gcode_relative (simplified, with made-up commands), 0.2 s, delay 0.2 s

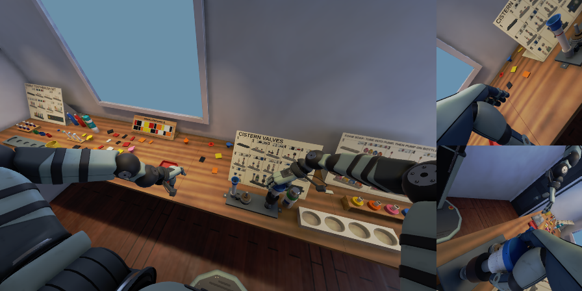R 512 -130 179, 0 0 -100, -30 95 0, 44, tips 12 11 104, 17 69 105, 4 67 105, -11 64 103. L 417 289 191, 0 -1 -100, -100 9 0, 81, tips 13 10 103, 18 -89 104, 3 -89 105, -11 -90 102. Base. Head 16 44. Camera 136 25 751, 69 20 -70, 28 -96 0

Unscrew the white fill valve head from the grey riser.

T1 G91 G1 X-0.8 Y-0.2 Z0.1 A0.0 B0.2 C-24.4 S49.0
T1 M100 (index) -0.3 -3.1 0.1
T2 G91 G1 X-0.2 Y-0.4 Z0.2
